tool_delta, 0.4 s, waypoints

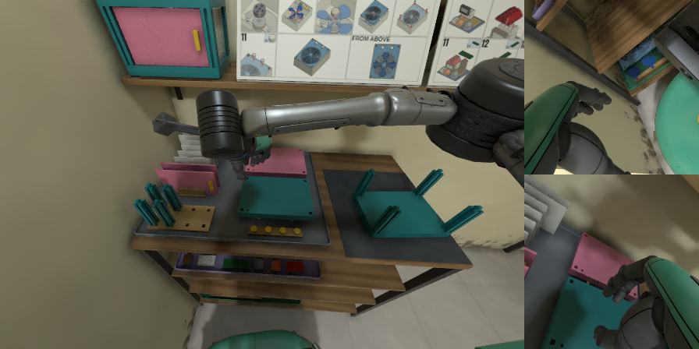R -34 293 319, 2 99 10, 25 -11 96, 36, tips 15 21 124, 23 72 125, 6 72 125, -10 40 66, -22 39 60. L -249 812 -108, -7 100 3, 1 3 -100, 96, tips 15 12 123, 21 -106 124, 4 -106 125, -13 -107 122, -28 -104 102. Base. Head -6 36. Camera 1281, 1 70 72, 100 -1 0

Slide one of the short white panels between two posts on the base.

R501499500500500500500t500501500i500500500m500500500r500500499l500500500 L500500500500500500500t500500500i500500500m500500500 B548496596
